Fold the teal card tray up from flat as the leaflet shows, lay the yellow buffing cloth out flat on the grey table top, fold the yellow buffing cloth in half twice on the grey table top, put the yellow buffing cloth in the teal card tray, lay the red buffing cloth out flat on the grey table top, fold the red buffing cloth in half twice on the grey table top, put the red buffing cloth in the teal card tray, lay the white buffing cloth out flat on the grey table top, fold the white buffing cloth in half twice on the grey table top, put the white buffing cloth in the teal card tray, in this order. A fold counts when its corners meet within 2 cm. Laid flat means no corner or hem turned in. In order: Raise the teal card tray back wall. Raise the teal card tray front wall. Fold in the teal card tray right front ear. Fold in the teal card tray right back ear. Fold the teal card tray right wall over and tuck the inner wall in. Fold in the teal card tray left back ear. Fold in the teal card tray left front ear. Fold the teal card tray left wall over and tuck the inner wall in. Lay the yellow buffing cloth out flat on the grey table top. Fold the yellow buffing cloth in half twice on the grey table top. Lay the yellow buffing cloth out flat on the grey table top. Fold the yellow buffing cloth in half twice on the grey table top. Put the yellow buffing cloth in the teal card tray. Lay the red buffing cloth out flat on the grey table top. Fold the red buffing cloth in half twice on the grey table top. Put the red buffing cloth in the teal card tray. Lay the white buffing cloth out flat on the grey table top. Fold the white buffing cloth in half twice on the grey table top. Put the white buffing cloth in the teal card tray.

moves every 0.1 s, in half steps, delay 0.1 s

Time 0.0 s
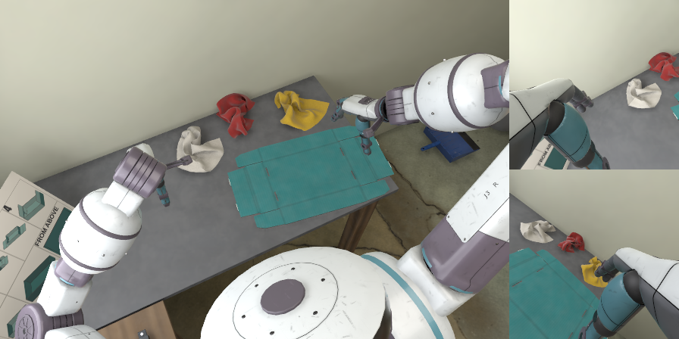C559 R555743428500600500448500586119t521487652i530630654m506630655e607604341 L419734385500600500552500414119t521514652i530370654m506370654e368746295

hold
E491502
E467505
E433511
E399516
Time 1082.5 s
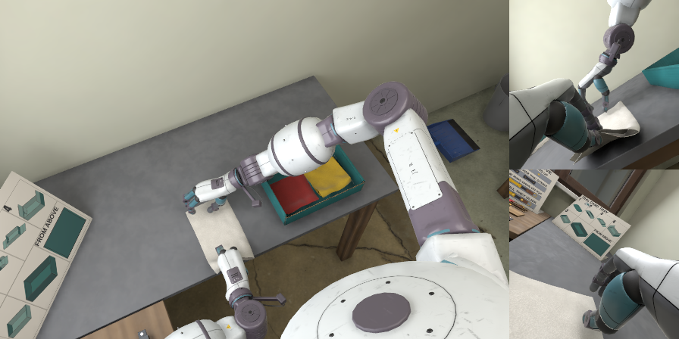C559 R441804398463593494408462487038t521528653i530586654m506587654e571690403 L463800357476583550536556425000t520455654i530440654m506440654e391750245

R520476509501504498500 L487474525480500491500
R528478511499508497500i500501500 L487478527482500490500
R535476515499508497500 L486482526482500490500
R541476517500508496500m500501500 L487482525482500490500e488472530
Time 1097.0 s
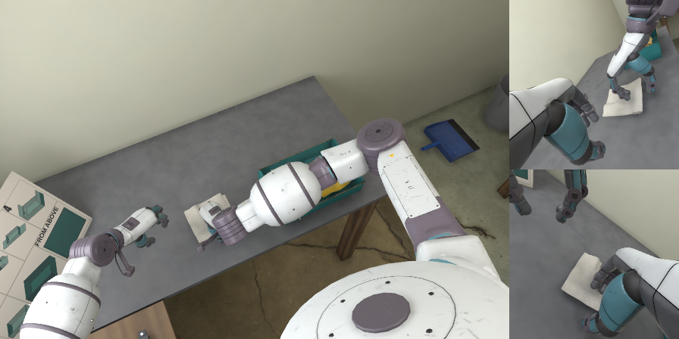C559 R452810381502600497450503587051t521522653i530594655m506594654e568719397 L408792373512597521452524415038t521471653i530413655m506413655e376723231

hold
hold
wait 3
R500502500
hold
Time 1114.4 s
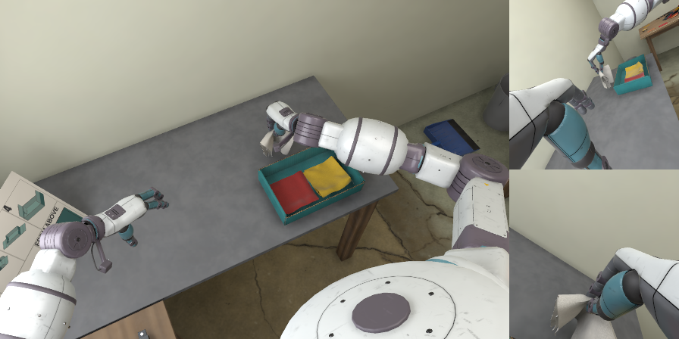C559 R501776456489597523458474587000t522547654i530566656m506563654e627733380 L412758365515597521443526422111t521508653i530376655m506377655e372711224

hold
hold
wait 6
R500502500495500497500
R501502503489500496500
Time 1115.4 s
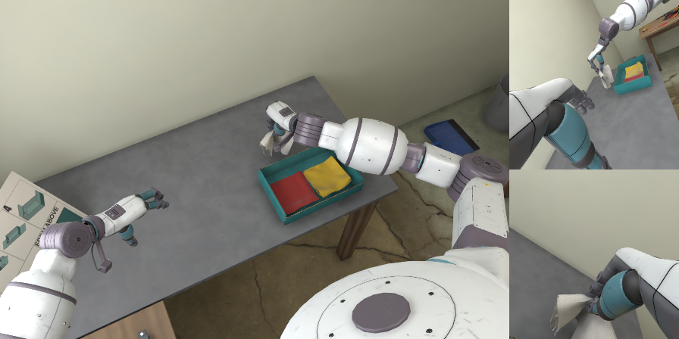C559 R501776456489597523458474587000t522547654i530566656m506563654e627733380 L412758365515597521443526422111t521508653i530376655m506377655e372711224

R500500504485500494500
R500500504482500490500
R498500504479500489500
R498502504477500488500
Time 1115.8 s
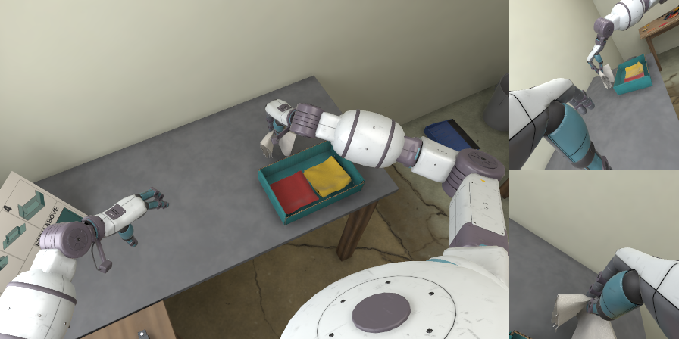C559 R501776456494599512457487589000t522548654i530566656m506563654e624731382 L412758365515597521443526422111t521508653i530376655m506377655e372711224

R500502504478500490500
R500502504478500490500
R501502503478500490500
R499502502479500489500
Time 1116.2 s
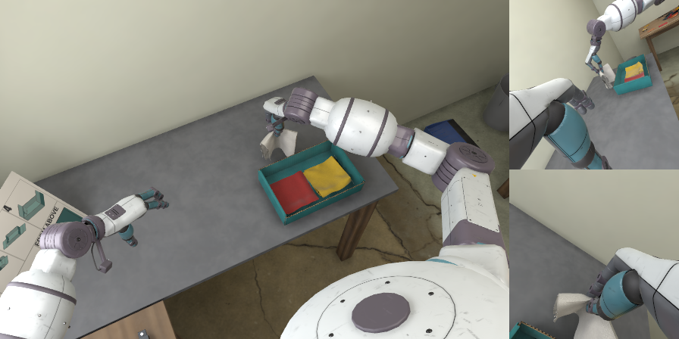C559 R501777456501600495456505590000t522548654i530567656m506563654e618729386 L412758365515597521443526422111t521508653i530376655m506377655e372711224

R502504501479500489500
R498504499479500489500
R500504500479500489500
R500504500479500489500e465486515
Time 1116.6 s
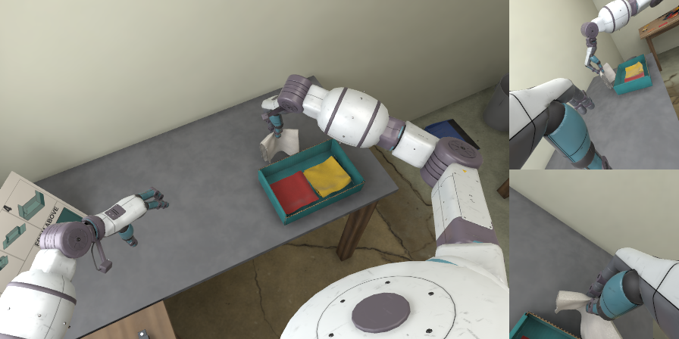C559 R502778456510597478457524587000t522548654i530567656m506563654e609728390 L412758365515597521443526422111t521508653i530376655m506377655e372711224

R501504498482500490500
R500502500488500493500
hold
R500498500498500499500
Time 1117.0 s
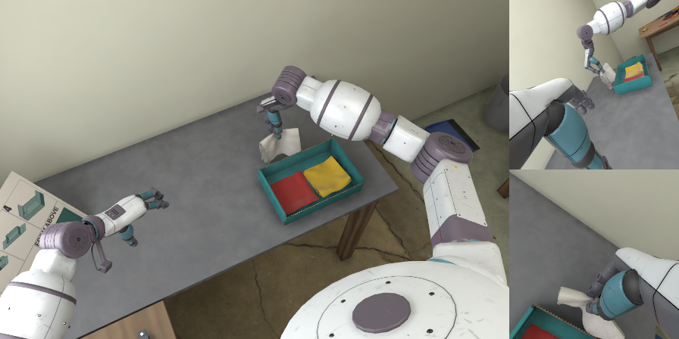C559 R502779455515594469459534584000t522548654i530567656m506563654e605726391 L412758365515597521443526422111t521508653i530376655m506377655e372710224

hold
hold
hold
hold
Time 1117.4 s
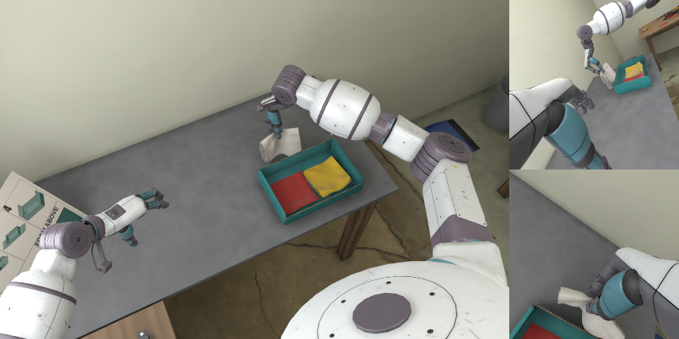C559 R502778455515594469459534584000t522548654i530567656m506563654e604726391 L412758365515597521443526422111t521508653i530376655m506377655e372711224

hold
hold
hold
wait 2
R505502496
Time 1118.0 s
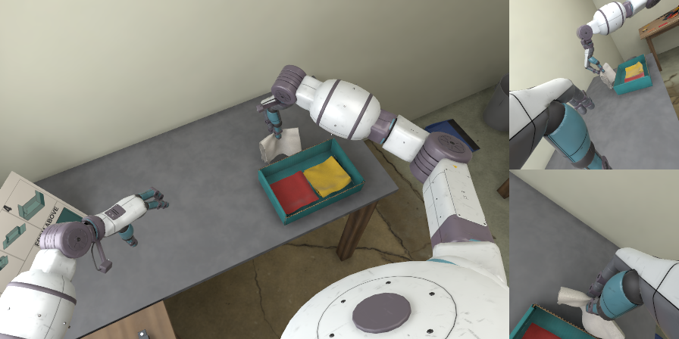C559 R502778455515594469459534584000t522548654i530567656m506563654e604726391 L412758365515597521443526422111t521508653i530376655m506377655e372711224

R508504489
R511506481502500501500
R512508474504500502500
R515508472504502502500
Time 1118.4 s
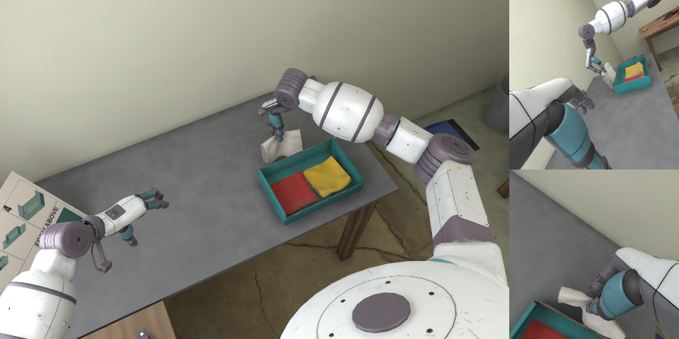C559 R504779452514594470459533585000t522548654i530567656m506563654e607726391 L412758365515597521443526422111t521508653i530376655m506377655e372711224

R515506472504502502500
R514506471505500503500
R512508470507498504500
R513506473507500504500
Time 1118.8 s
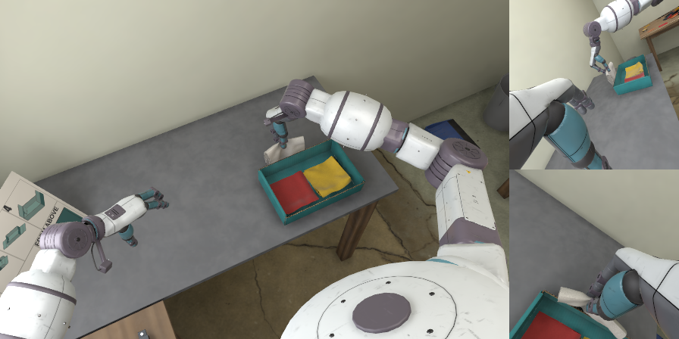C559 R507781446513596474459529586000t522548654i530567656m506563654e614728388 L412758365515597521443526422111t521508653i530376655m506377655e372711224

R513508473507500504500
R515508472509500505500
R516510470512500507500
R515508472514500508500e546496482
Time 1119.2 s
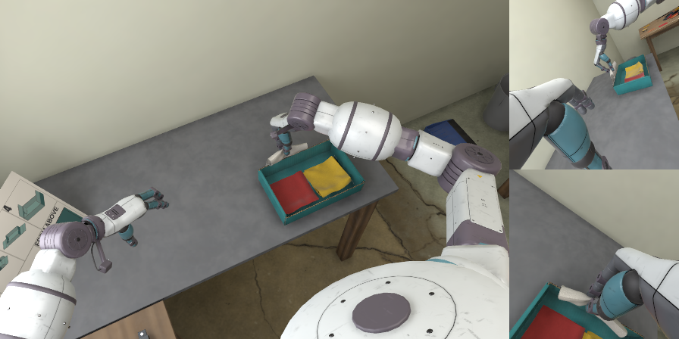C559 R509783441509598480458522588000t522548654i530567656m506563654e621729384 L412758365515597521443526422111t521508653i530376655m506377655e372711224

R514510471514500508500
R514512471514500508500
R512516470512500507500
R513516473515500506500
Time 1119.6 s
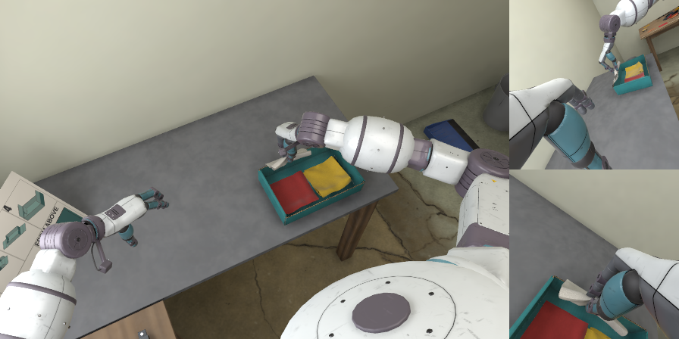C559 R512785435504600491457510590000t522548654i530567656m506563654e631729380 L412758365515597521443526422111t521508653i530376655m506377655e372711224

R512518474515500506500
R512522477514500508500
R511522479514500508500
R510520482512500507500
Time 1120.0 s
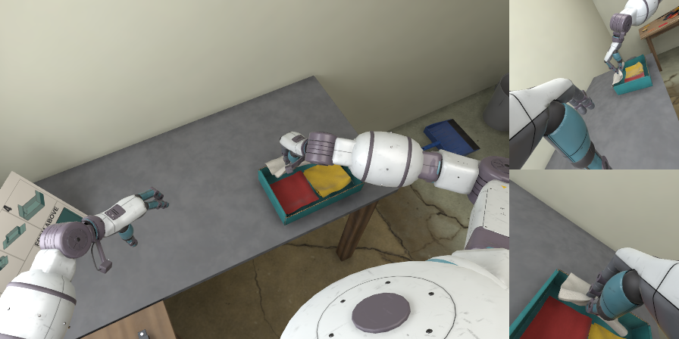C559 R515789430499600503457496590000t522548654i530567656m506563654e639730374 L412758365515597521443526422111t521508653i530376655m506377655e372711224

R507514488509500505500
R503508495505500503500
hold
hold
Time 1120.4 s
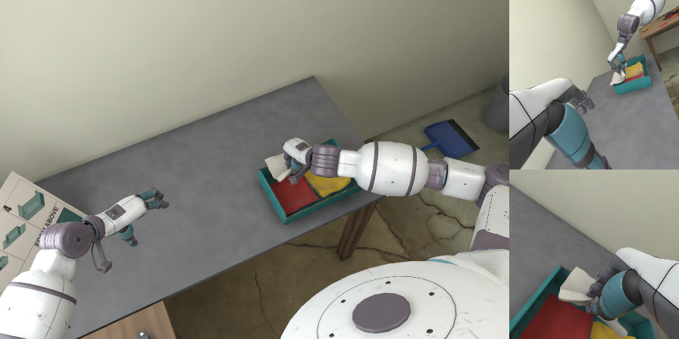C559 R515791429496600508457491590000t522548654i530567656m506563654e641731372 L412758365515597521443526422111t521508653i530376655m506377655e372711224

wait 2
R502504496502500501500
R502508492504500502500
R504512489505500503500
R506516489508500502500
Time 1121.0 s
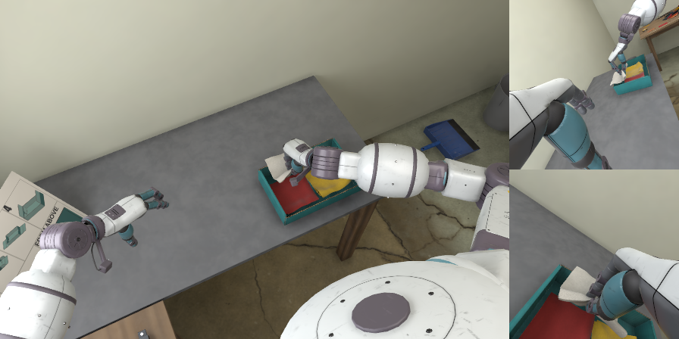C559 R516792428496600509457490590000t522548654i530567656m506563654e642731371 L412758365515597521443526422111t521508653i530376655m506377655e372711224

R507520488508500502500
R505520487507498504500
R506518485507498504500
R508518486507500504500
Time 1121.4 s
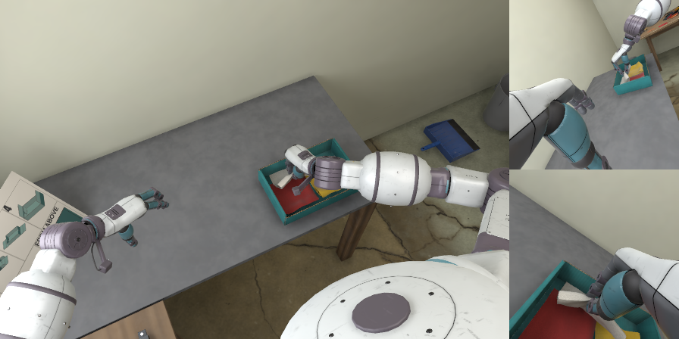C559 R516796426493599514457484589000t522548654i530567656m506563654e644733369 L412758365515597521443526422111t521508653i530376655m506377655e372711224

R508518486507500504500e513502489
R507518483507500504500
R506516481507500504500
R506514481505500503500
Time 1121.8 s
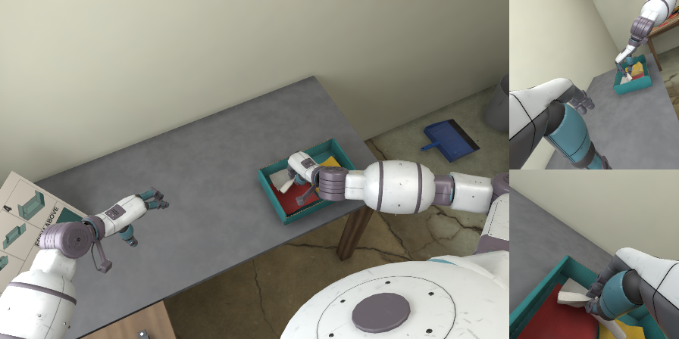C559 R518799423491598519457479588000t522548654i530567656m506563654e647734366 L412758365515597521443526422111t521508653i530376655m506377655e372711224

R507510483504500502500
R510510482502500501500
R512510482502500501500
R511508479502500501500
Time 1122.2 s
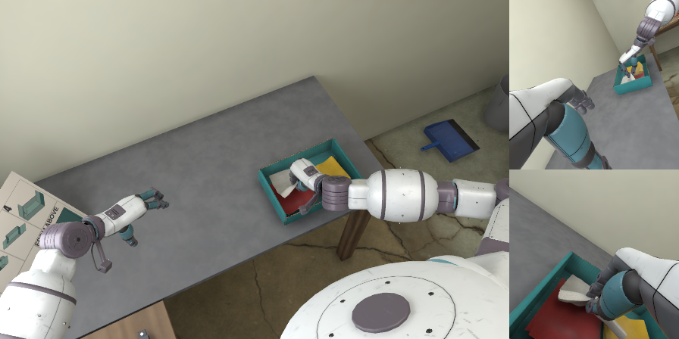C559 R519802419489597522458475587000t522548654i530567656m506563654e649735363 L412758365515597521443526422111t521508653i530376655m506377655e372711224

R511506479
R510504481
R509504484
R505502487
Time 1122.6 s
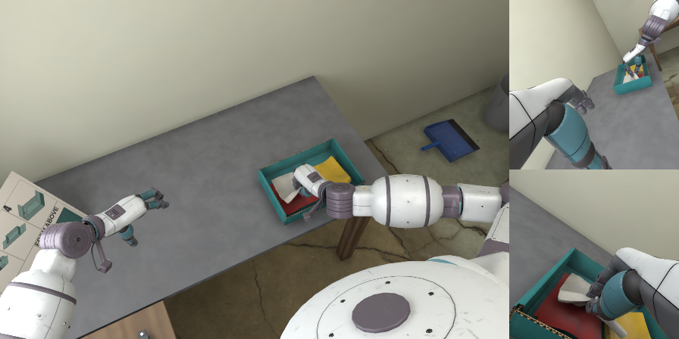C559 R522803415489597523458474587000t522548654i530567656m506563654e652734361 L412758365515597521443526422111t521508653i530376655m506377655e372711224

hold
hold
hold
hold
Rt501512496i500490496m500497498
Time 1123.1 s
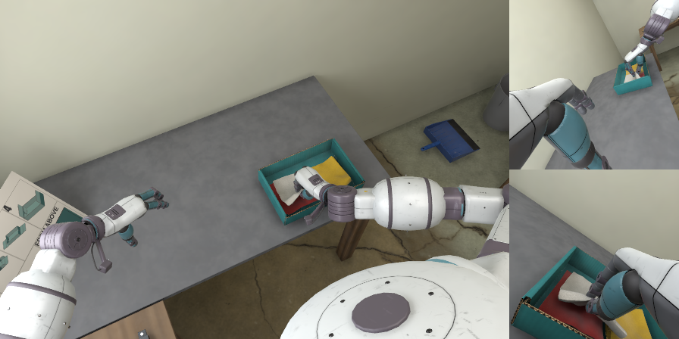C559 R522803413489597523458474587000t522548654i530567656m506563654e653734361 L412758365515597521443526422111t521508653i530376655m506377655e372711224

Rt500506498i500496498m500502500
Rt500499499i500503499m500506500
Rt499497499i499507500m500507500
Rt500496499i499504498m500506500
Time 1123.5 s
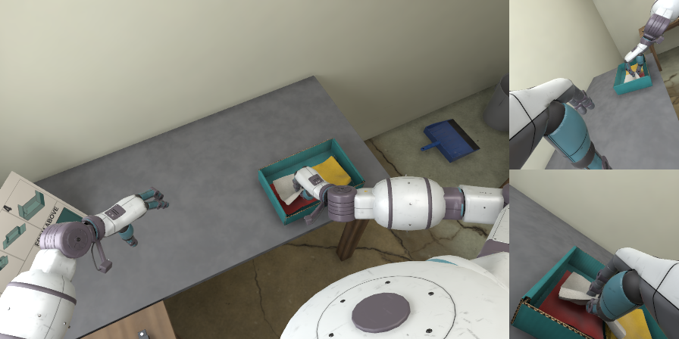C559 R522803413489597523458474587002t522547653i530570655m506569654e653734361 L412758365515597521443526422111t521508653i530376655m506377655e372711224

Rt500497500i500502499m500503500
hold
hold
Rt500497500i500502500m500503500
hold
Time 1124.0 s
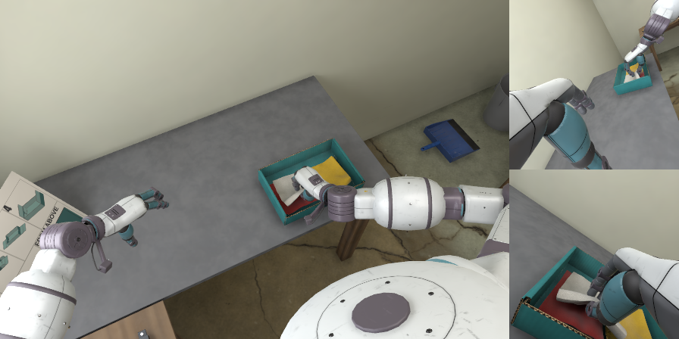C559 R522803413489597523458474587008t521544653i530572654m506572654e653734361 L412758365515597521443526422111t521508653i530376655m506377655e372711224

Rt500498500
hold
Rt500497500i500504500m500503500
hold
hold
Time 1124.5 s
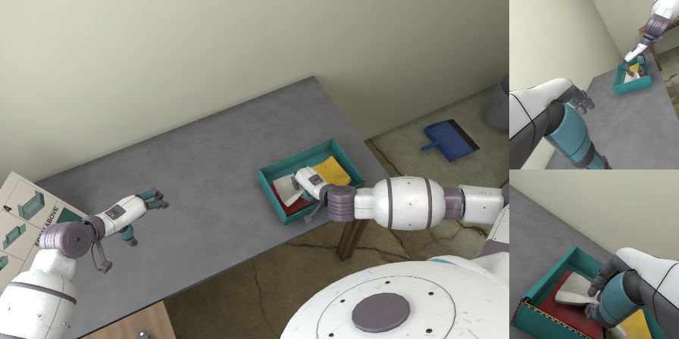C559 R522803413489597523458474587016t521540653i530576654m506576654e653734361 L412758365515597521443526422111t521508653i530376655m506377655e372711224

hold
R501500498498500499500t500497500i500503500m500504500
R501500498495500497500t500496500i500504500
R501500498493502496500
R501500498493502496500t500495500i500505500m500505500
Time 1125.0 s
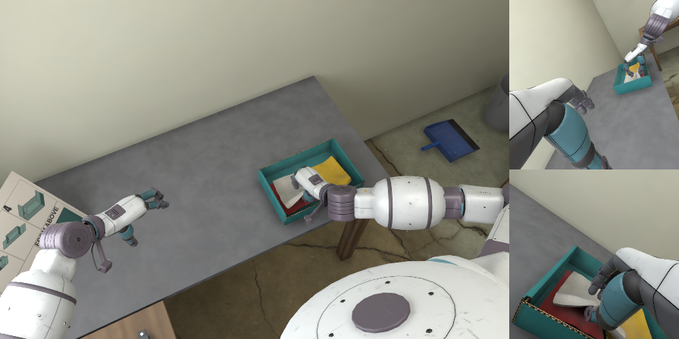C559 R523803413490597521457477588025t521536653i530581654m506581654e652734361 L412758365515597521443526422111t521508653i530376655m506377655e372711224

R501500498491500495500t500497500i500503500m500503500
R501498498489500494500t500495500i500505500m500505500e494486515
R501496498489500494500t501497500i500502500m500502500
R501494498489500494500t501495500i500504500m500505500
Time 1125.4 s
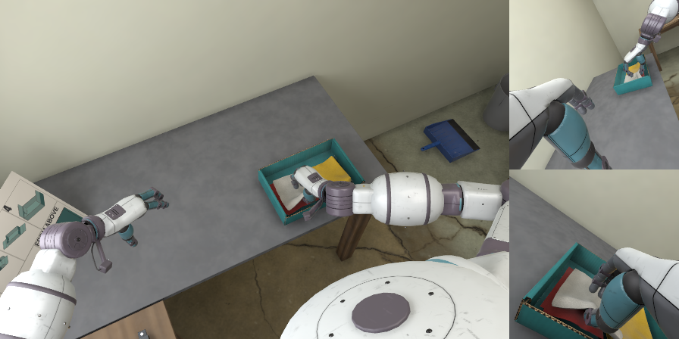C559 R523804412493599515457483589033t521532653i530585654m506585654e651733363 L412758365515597521443526422111t521508653i530376655m506377655e372711224

R503494499489500496500t500497500i500502500m500502500
R502490501492500498500t500495500i500505500m500505500
R501488503495500497500t500497500i500503500m500502500
R499486502t500495500i500505500m500505500
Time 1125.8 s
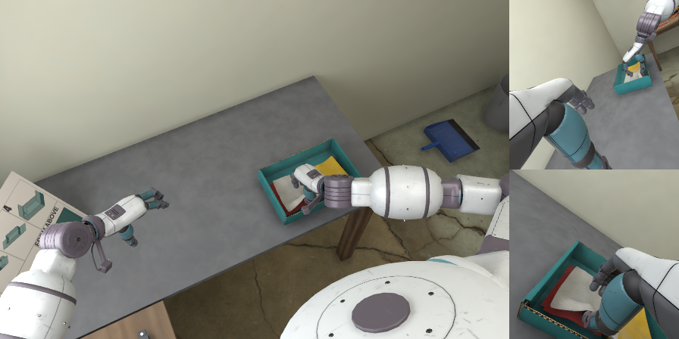C559 R524802412496600508457491590044t521526653i530590654m506590654e650730365 L412758365515597521443526422111t521508653i530376655m506377655e372711224

R498488504496500498500t500494500i500506500m500506500
hold
Rm500503500
hold
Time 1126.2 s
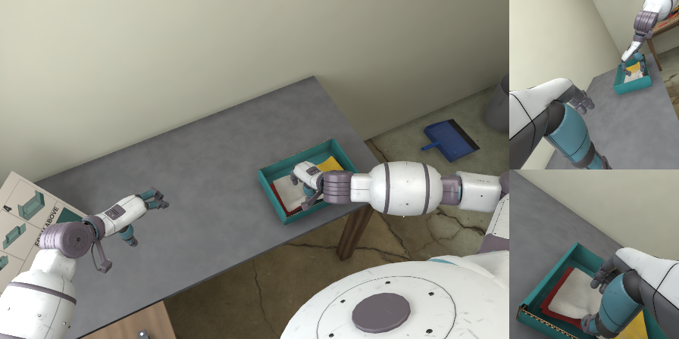C559 R523800412497600506457493590056t521520653i530596654m506596654e650730366 L412758365515597521443526422111t521508653i530376655m506377655e372711224

Rt500499500
R500492500t500497500i500502500m500502500
R499480502
R501462507498500499500t500497500i500503500m500503500
R503446511496500498500t500495500i500505500m500505500
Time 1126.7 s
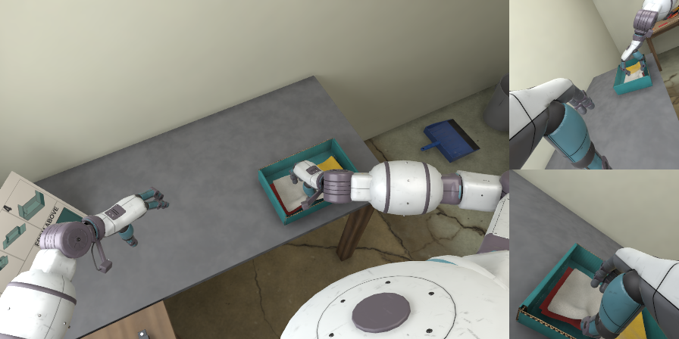C559 R523797412497600506457493590060t521518653i530598654m506598654e650728367 L412758365515597521443526422111t521508653i530376655m506377655e372711224

R508436514t500497500i500503500m500503500
R514436512496498498500t500495500i500505500m500504500
R522438514t500498500i500502500m500502500
R527442517496500498500t500496500i500504500m500504500
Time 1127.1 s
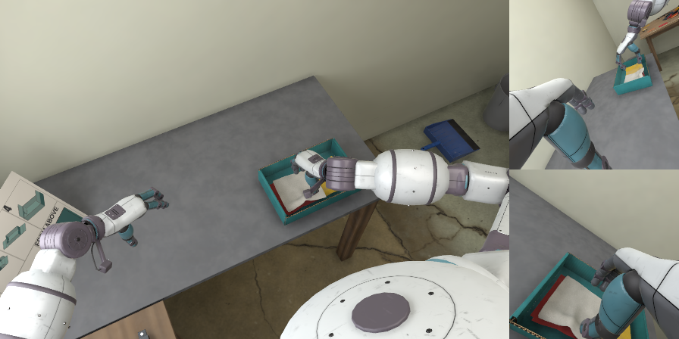C559 R525786414498600504456495590068t521514653i530602654m506602654e652723368 L412758365515597521443526422111t521508653i530376655m506377655e372711224

R535446519t500498500i500501500m500502500
R543450521t500495500i500504500m500505500e533440493
R547456523498500499500t501498500i500502500m500502500
R547456526t501495500i500505500m500504500
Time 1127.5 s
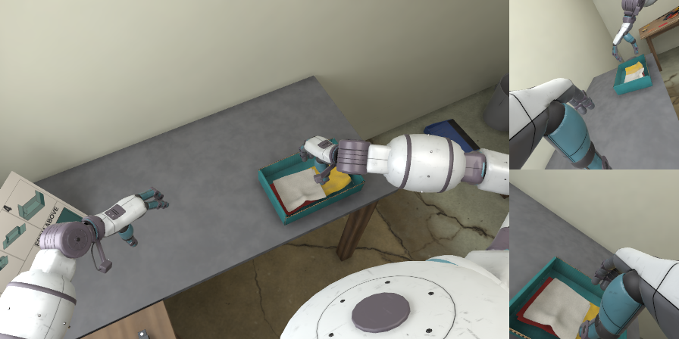C559 R532775418499600503456497590076t521510653i530606654m506606654e658713367 L412758365515597521443526422111t521508653i530376655m506377655e372711224

R546458525497500501500t500498500i500502500m500502500
R546456525498500499500t500495500i500505500m500505500
R544458524496500498500t500498500i500502500m500502500
R544458524t500496500i499504500m500504500
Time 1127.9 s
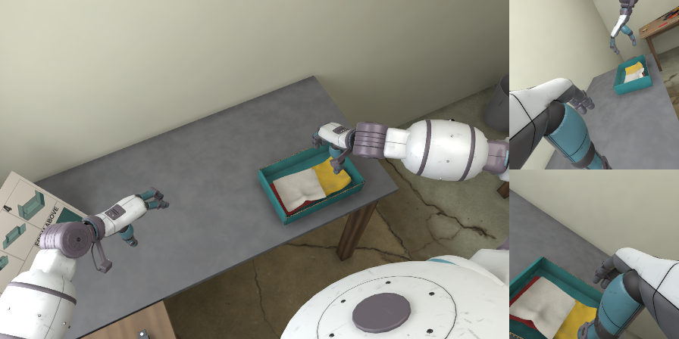C559 R543764424500600502456498590086t521505653i530611654m506611654e666699363 L412758365515597521443526422111t521508653i530376655m506377655e372711224

R539462521t500498500i499502500m500502500
R533470515t500495500i500505500m500505500
R520482509t500493500i500507500m500507500
Rt500490500i500509500m500510500
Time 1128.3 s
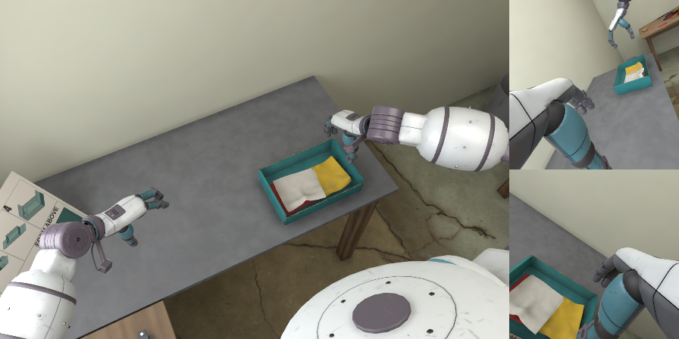C559 R550758427500600501456499590093t521502653i530615654m506615654e669693360 L412758365515597521443526422111t521508653i530376655m506377655e372711224

Rt500490499i500508500m500510500
R499500502t500491498i500505500m500510500
Ri500504500
Ri500504499
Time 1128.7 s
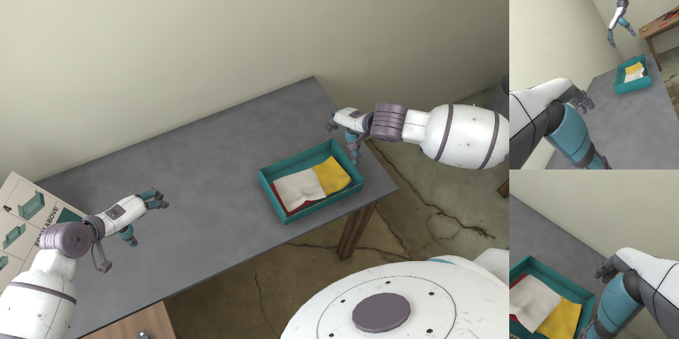C559 R551757428500600500456500590117t521489652i530626654m505627655e670692360 L412758365515597521443526422111t521508653i530376655m506377655e372711224

Rt500499500
hold
hold
hold
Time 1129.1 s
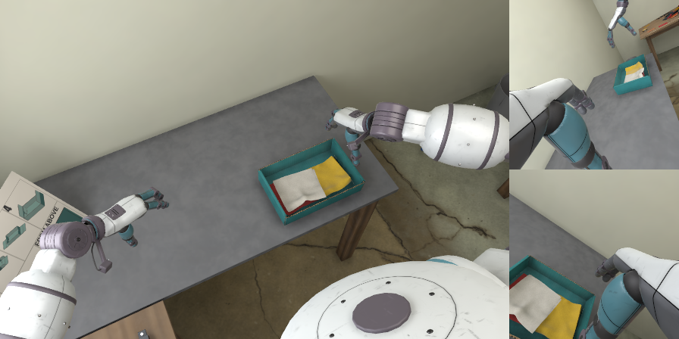C559 R551756428500600501456499590119t521486652i530630654m505630654e670692360 L412758365515597521443526422111t521508653i530376655m506377655e372711224

hold
hold
hold
hold
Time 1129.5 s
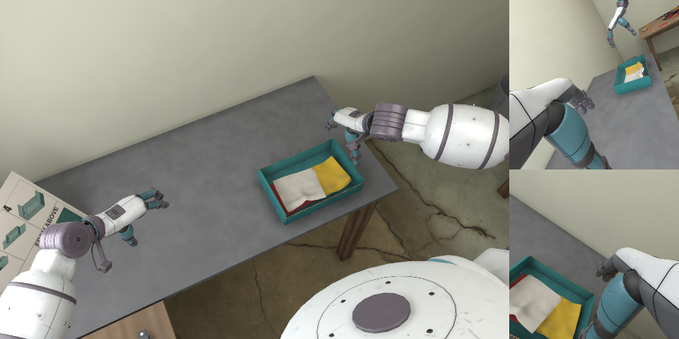C559 R551757428500600501456499590119t521486652i530630653m505630654e670692360 L412758365515597521443526422111t521508653i530376655m506377655e372711224

hold
hold
hold
hold
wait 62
done
